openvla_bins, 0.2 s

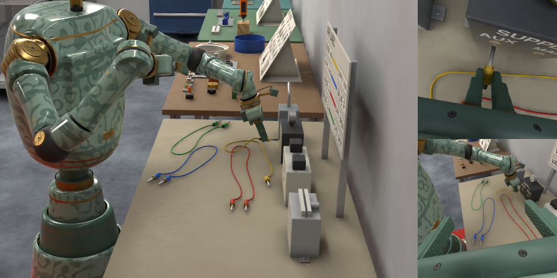R -120 -175 1675, 27 4 96, 96 -4 -26, 110. L 187 -8 2154, 36 87 34, -5 38 -92, 14. Base. Camera 851, 0 -93 -37

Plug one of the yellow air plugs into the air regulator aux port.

128 128 128 128 128 128 255 133 127 128 128 128 128 0 128 128 128
